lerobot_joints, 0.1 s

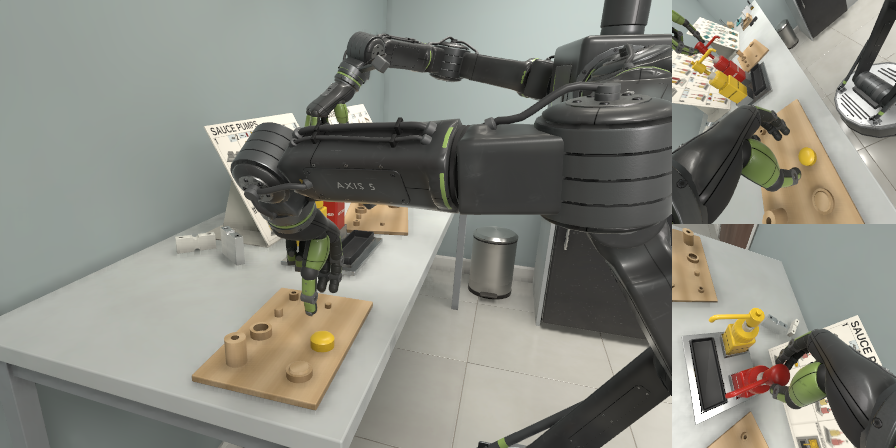R joints 102 33 -93 94 86 -63 24, 536 -64 221, -4 -7 -100, 77 64 -8, 27, tips 15 26 125, 24 67 126, 7 67 125, -10 43 56, -22 42 51. L joints 66 74 -71 89 120 -78 -82, 415 363 92, 0 0 -100, 1 100 0, 51, tips 15 -14 124, 24 -80 125, 6 -80 126, -10 -41 66, -21 -39 59. Torso joints 452. Base. Camera 232 896 372, 27 -91 -31, -96 -29 0
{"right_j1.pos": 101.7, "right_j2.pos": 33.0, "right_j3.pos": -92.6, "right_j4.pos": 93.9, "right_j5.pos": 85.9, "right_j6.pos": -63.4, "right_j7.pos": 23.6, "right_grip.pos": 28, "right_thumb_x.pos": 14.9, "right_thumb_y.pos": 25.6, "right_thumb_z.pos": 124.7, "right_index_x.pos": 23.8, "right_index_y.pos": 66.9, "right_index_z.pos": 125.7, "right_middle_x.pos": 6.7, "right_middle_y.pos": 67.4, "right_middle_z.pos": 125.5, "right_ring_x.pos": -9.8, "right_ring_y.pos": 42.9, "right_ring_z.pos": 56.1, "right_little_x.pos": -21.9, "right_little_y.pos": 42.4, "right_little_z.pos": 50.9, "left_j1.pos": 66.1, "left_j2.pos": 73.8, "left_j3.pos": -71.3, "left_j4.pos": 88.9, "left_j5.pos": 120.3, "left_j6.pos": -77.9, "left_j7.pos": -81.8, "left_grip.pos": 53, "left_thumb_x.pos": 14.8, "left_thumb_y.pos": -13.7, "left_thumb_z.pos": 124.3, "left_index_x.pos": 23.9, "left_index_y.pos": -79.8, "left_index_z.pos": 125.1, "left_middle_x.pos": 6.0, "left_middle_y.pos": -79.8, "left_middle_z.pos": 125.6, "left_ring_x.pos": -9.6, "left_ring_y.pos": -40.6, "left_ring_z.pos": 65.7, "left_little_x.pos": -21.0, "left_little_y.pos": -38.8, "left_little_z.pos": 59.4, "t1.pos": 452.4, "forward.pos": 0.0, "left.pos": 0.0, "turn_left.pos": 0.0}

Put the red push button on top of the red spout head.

{"right_j1.pos": 101.8, "right_j2.pos": 33.0, "right_j3.pos": -92.8, "right_j4.pos": 94.2, "right_j5.pos": 85.5, "right_j6.pos": -63.5, "right_j7.pos": 24.7, "right_grip.pos": 12, "right_thumb_x.pos": 15.9, "right_thumb_y.pos": 34.2, "right_thumb_z.pos": 122.7, "right_index_x.pos": 22.8, "right_index_y.pos": 62.9, "right_index_z.pos": 124.7, "right_middle_x.pos": 6.7, "right_middle_y.pos": 64.4, "right_middle_z.pos": 124.5, "right_ring_x.pos": -9.8, "right_ring_y.pos": 42.4, "right_ring_z.pos": 57.6, "right_little_x.pos": -20.9, "right_little_y.pos": 41.3, "right_little_z.pos": 52.4, "left_j1.pos": 65.1, "left_j2.pos": 73.7, "left_j3.pos": -71.6, "left_j4.pos": 88.7, "left_j5.pos": 120.2, "left_j6.pos": -76.9, "left_j7.pos": -82.4, "left_grip.pos": 53, "left_thumb_x.pos": 14.9, "left_thumb_y.pos": -14.3, "left_thumb_z.pos": 124.3, "left_index_x.pos": 23.8, "left_index_y.pos": -79.2, "left_index_z.pos": 125.1, "left_middle_x.pos": 6.0, "left_middle_y.pos": -79.3, "left_middle_z.pos": 125.6, "left_ring_x.pos": -9.7, "left_ring_y.pos": -40.7, "left_ring_z.pos": 65.8, "left_little_x.pos": -21.6, "left_little_y.pos": -39.5, "left_little_z.pos": 58.9, "t1.pos": 452.4, "forward.pos": 0.0, "left.pos": 0.1, "turn_left.pos": 0.0}
